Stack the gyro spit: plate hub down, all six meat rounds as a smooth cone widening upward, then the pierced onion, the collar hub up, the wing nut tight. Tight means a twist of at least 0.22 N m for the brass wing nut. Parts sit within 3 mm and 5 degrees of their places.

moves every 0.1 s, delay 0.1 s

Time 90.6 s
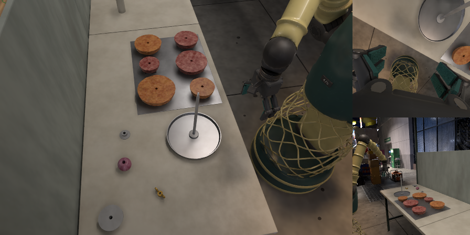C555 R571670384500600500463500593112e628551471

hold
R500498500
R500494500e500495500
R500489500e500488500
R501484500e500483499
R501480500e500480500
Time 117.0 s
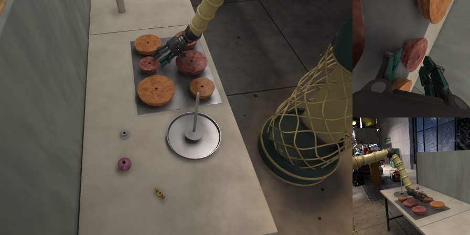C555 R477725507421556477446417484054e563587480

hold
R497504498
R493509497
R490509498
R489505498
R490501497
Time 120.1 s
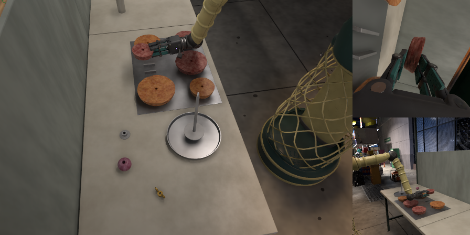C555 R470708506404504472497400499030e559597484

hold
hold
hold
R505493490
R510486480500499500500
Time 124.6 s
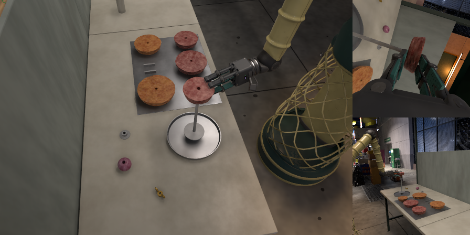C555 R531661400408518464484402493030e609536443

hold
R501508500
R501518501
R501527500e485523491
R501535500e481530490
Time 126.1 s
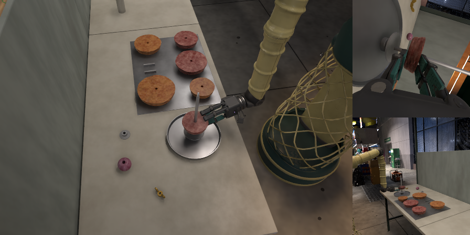C555 R532714400408518464484402494031e589584429

R501510500
hold
hold
hold
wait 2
R506499503
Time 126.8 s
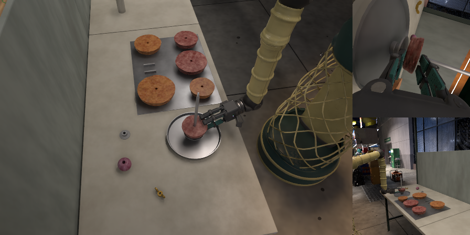C555 R532720400408518464483402493036e588589428

R511500505
R514500506
R515499507500500501518
R518498509e500499500
R520496512e491497512
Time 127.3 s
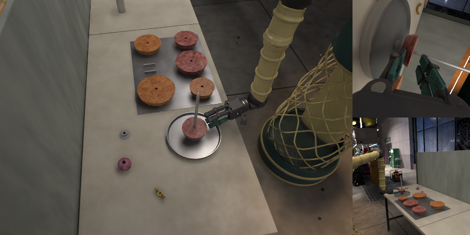C555 R538720403408518464484402493044e589589427

R515487519500502500500e484489524
R509478526500503500500e488480523
R508476533500506500500e494479517
R512481539500510500500e497484511
R514489545500514501500e499493504
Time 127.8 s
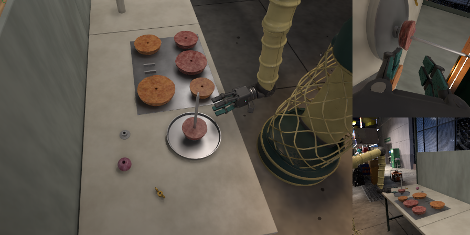C555 R546711417406518471483402494054e584582436

R514496549500517501500
R513503551500518500500
R512508551500518500500
R508517547500515501500
R504524539500512501500e483532514
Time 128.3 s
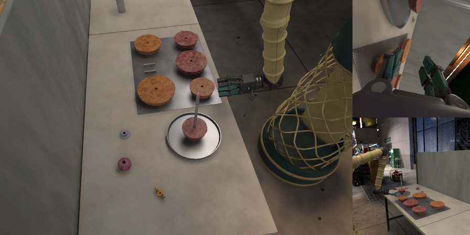C555 R553711444402518500482402500054e580583442

R500529529500508500500e485533512
R498529520500505500500e489532508
R497523512
R498515505
R499508502
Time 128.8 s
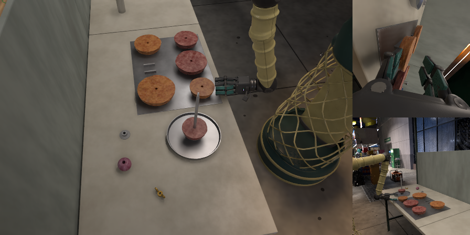C555 R552725456402517510483402502054e573599447

hold
hold
hold
R497505500500501500500
R493510502
R489509503
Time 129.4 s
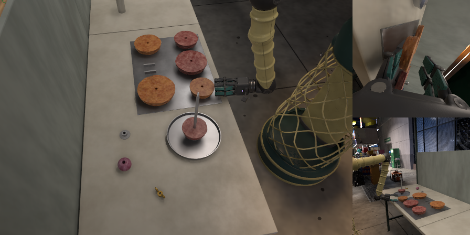C555 R552727456402518511483402502054e573602447

R487504502
R488501501
R489500501
hold
hold
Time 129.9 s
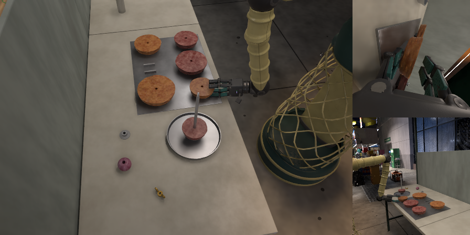C555 R545730457402517511483402502054e572603448

R499500500500500500460
R499500500500500500460
R499499500500500500460
R497497500500500501472
hold
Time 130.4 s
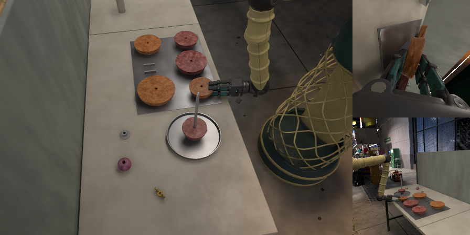C555 R545730457402519510481402502031e572603448

hold
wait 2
R497488500500501502500
R497476500500501504500e501485503
R498462500500500508500e503477501
R501453499501499511500e515473482
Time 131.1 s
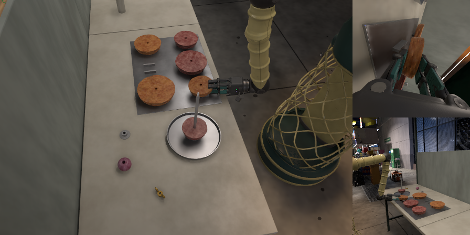C555 R544725457402516511484401501030e572599449

R500449492501497510500e526468469
R498450484501493508500
R496452480500490505500
R493455480500488502500
R493456479500487501500e521455497
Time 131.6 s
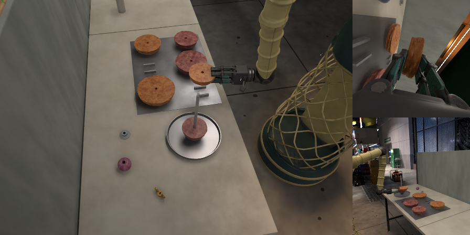C555 R543699451400502500498400500030e583580439

R495455477500487501500e522454500
R495453475500487500500e519452511
R493453475501487500500e520451514
R492454475500486500500e525454510
R492456472500486500500e527458508
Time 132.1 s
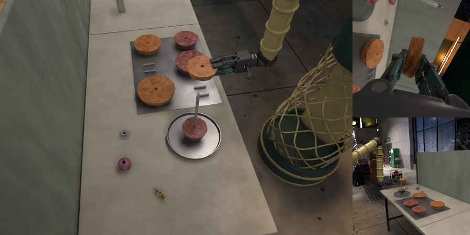C555 R540675439403504475496400498030e595553442

R492460467500486500500e526464507
R491467463500487500500e523473504
R489479459500487500500e515485500
R487489456500488500500e507496497
R488497459500491500500
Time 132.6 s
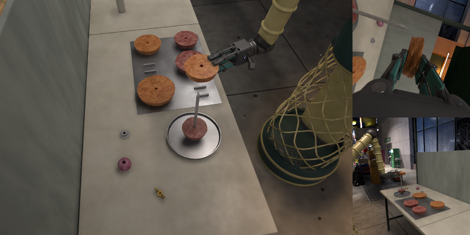C555 R535656420413506451495400497030e607535445

R490502464499493500500
R493504472499495500500
R496504481500497501500
R499501491
R500500497
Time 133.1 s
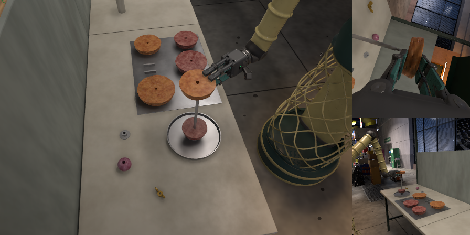C555 R530657403420507441495400496030e608537441

hold
hold
hold
R501499500499500501500
R502500500
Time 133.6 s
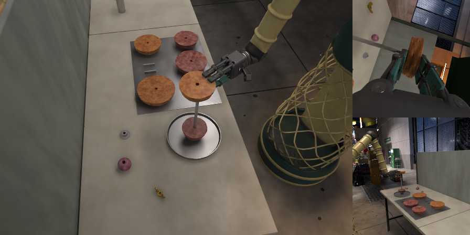C555 R529657402420507441495400496030e608538441

R503502499
R503503498
R503504498
R502504499
R501504500
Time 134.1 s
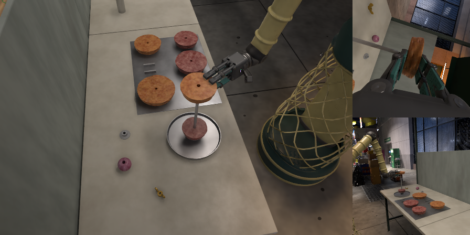C555 R531659401420506441495400496030e608539440

R500505500
R500505500
R500505500
R501503500
hold
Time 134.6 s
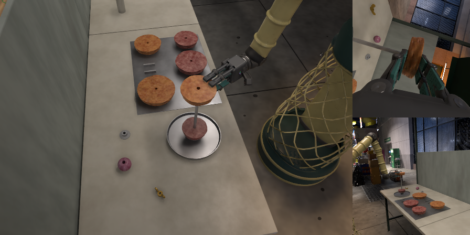C555 R531662401420506441495400496030e606542439

hold
R500500500
R500509500e493508500
R501519501e487517498
R500530501
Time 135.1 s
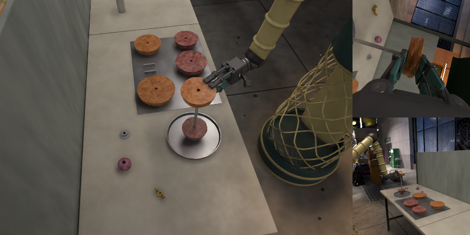C555 R531665401420506441495400496030e605544438

R498539501
R500546501
R500552500e478547490
R500554499e479551491
R500554499e482553491
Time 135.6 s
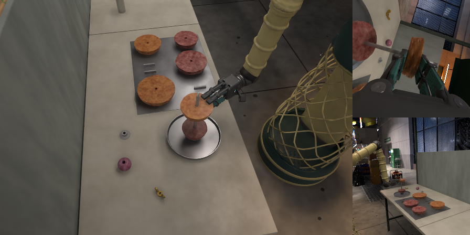C555 R531689401420506440496400496030e594564433

R500548499e486547493
R501542498500500499515e489540496
R500530499500500499506e493528498
R500520500e496519498
R501509501e498509499
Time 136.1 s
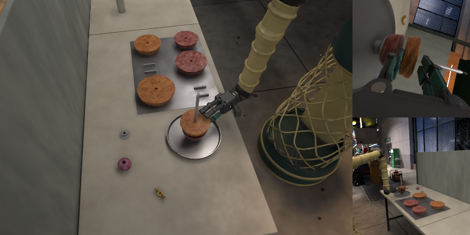C555 R531712401420506441495400497039e587588430

R501502500e499503500
Re500500500
hold
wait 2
R505498504
R510498509
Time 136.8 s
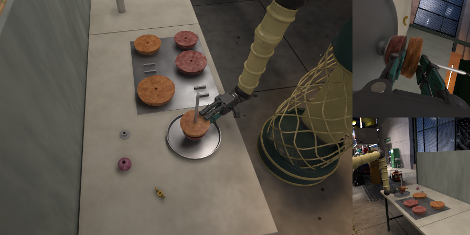C555 R531714401420506441495400497037e587590430

R514498512
R516497513500500501518
R519495518500501500500
R519493522500503500500e497495506
R511490531500507500500
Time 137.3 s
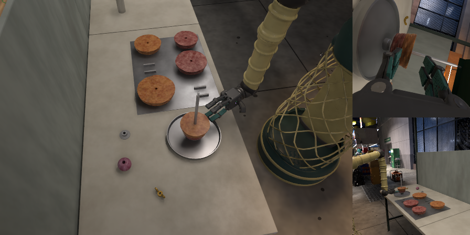C555 R539712409419507442495400496055e587589429

R503488541500512499500
R499489547499514499500
R498493552499516499500e484494525
R498498553500516499500e482498527
R498501556500515498500
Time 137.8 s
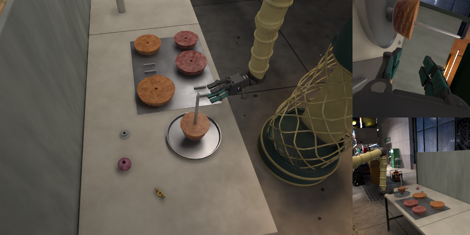C555 R540707433408508463492400498055e582584439

R497501554500515498500
R497500553500515499500
R498501552500515499500e484502530
R500503552500516499500e483502532
R499502551500516499500e485501531
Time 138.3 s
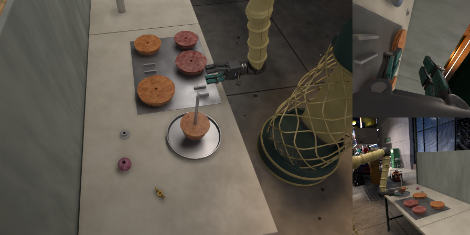C555 R539708462401511489489401501055e573584454

R498500551500515499500e487499531
R498500551500515499500e488499531
R498501552500516498500e489498533
R498501553500516498500e490497534
R500499555500515499500e491497535
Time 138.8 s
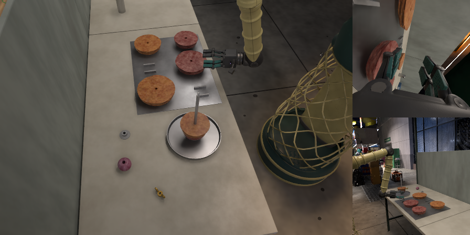C555 R538708491403514518487401504055e566584471

R500498555500515499500e492496536
R499500556500515498500e493495538
R498504554500515498500e494499536
R497508552500514499500e494504534
R495517548500513499500e493513531
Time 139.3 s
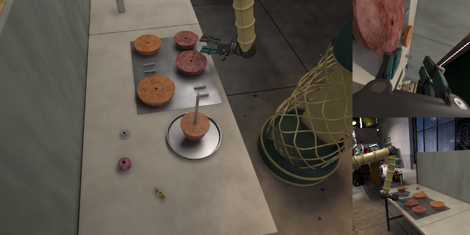C555 R537709521411516544486401508055e561583491

R494525542500511499500e492520527
R492529532500508499500e493525519
R492528523500505499500e494524513
R495522515500503499500
R498514510500502500500
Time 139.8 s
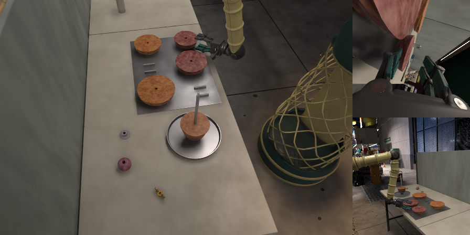C555 R533723540420518557486402510055e558594504

hold
R501501501
hold
hold
R497505503
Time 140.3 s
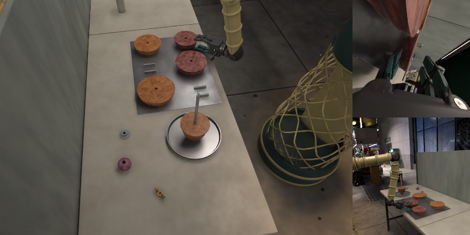C555 R533726542420517558486402510055e557598505

R493510506
R490509508
R489504508
R490500507
R492499506
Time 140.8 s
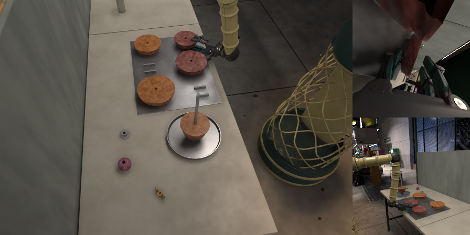C555 R528729546420517558486402510055e556601506

R495499504
hold
hold
R501499499500500500460
R501499499500500500460
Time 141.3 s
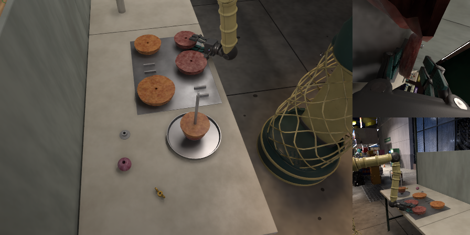C555 R527729547420518558486402510055e556600507

R500499499500500500460
R500499500500500500473
hold
hold
R500488500501500501500e501491503
R501476500503500503500e502482502
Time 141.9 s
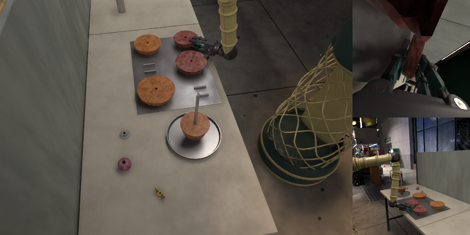C555 R527729547420518558486402511031e556600507

R502464500505500506500
R502457497506500509500
R501457486506497509500
R501462474505493507500e505480480
R502467462503489504500e507481475
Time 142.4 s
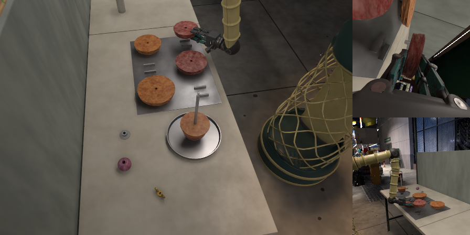C555 R527711545418506557495400503030e558589503

R503472454502486502500e508480470
R502473450501485501500
R501473449501486501500
R501474450501486501500
R500475450500485501500e514479473
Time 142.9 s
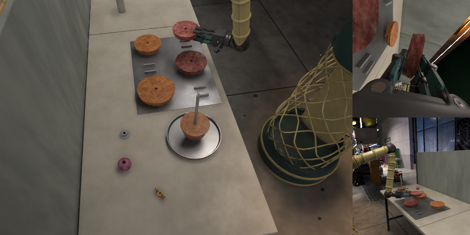C555 R528696520406503535497400500030e564576488

R500476451500485501500e515479475
R500475452500485501500e517478473
R501475452500485501500e519478472
R503476452500485501500e519479475
R505476451500485501500e520479477
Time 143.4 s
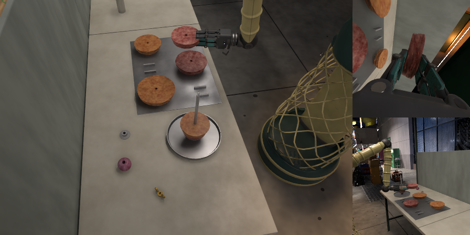C555 R528683494400503506497400499030e573562472

R506475450500485501500e522476477
R504475449500485501500e523477478
R502475448500485501500e524478479
R502476449500485501500e525478481
R502475450500485501500e526477484
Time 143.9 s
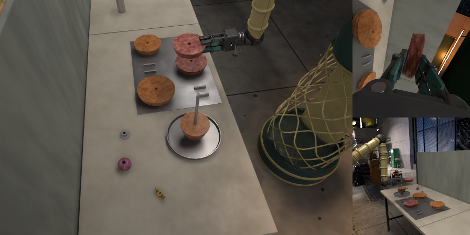C555 R530670466403504478496400498030e586549460

R501474450500485501500e525478487
R500476451500485501500
R499480448499484500500
R500486447499483500500
R500491447499482501500e509498489
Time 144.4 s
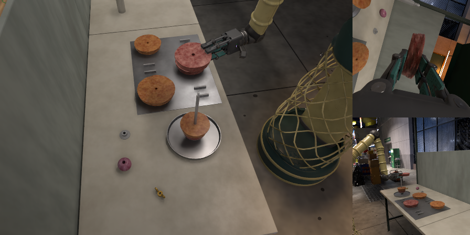C555 R531658438413505450496400497030e600537452

R499496447499482501500e504504490
R498501453499484500500e500507490
R498503460499486500500e498509491
R497503470500490501500e496509494
R497503481499494501500e496508496
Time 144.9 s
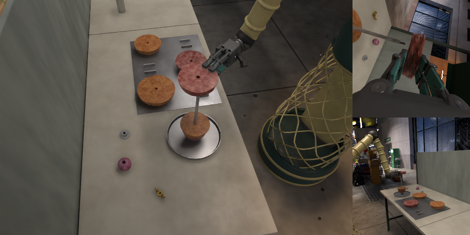C555 R530657412433506426496400496030e603538446

R498501491499497500500e496506499
hold
R500498500499500501500
hold
hold
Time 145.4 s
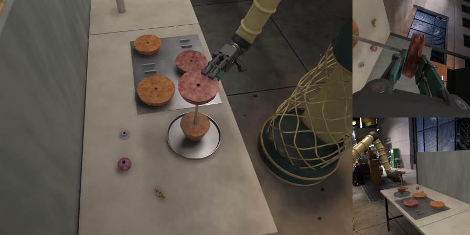C555 R529658407438506422496400495030e602540445

R501501500
R502503500
R503504500
R502504499
R501504499498500501500
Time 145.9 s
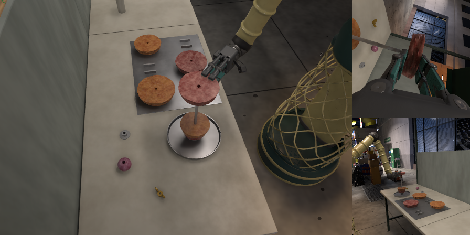C555 R530660407438506422496400495030e601541445

R500504500
R500504500499500501500
R501503500
hold
hold
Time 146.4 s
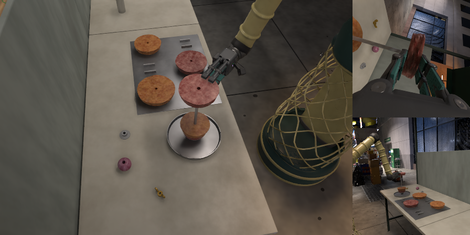C555 R530662406438505422497400496030e600544444

R500500500
R500507500
R501515500
R501522500
R501528501
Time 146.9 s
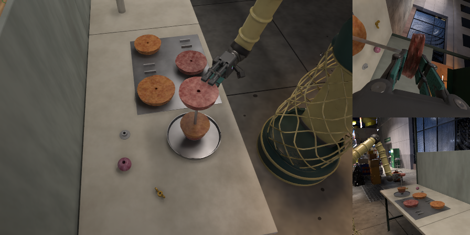C555 R530667406438505422497400496030e598547443

R502537501
R502544499e480540493
R501547499e480543494
R500547500e481545495
R500542500e484540497
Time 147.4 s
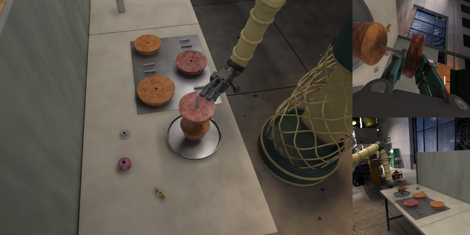C555 R530690406438505422497400496030e588567440

R500535500500500500514e488534498
R500526501501500500506e492525499
R500517501
R501509501
hold
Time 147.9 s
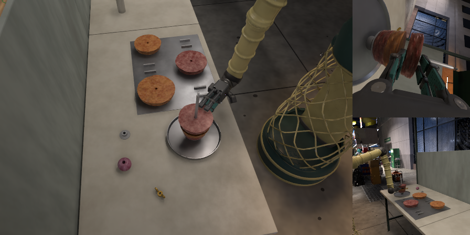C555 R530705406438506422497400495036e582583439

hold
hold
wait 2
R505499505
R509498510
R511498514
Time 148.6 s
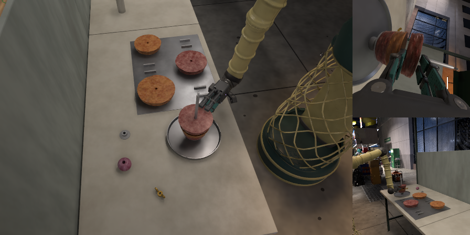C555 R531706407438506422496400495036e582584438

R511498517499500501517
R513499525499501500500
R510501530500502500500
R499503537501505500500
R487504544501508499500
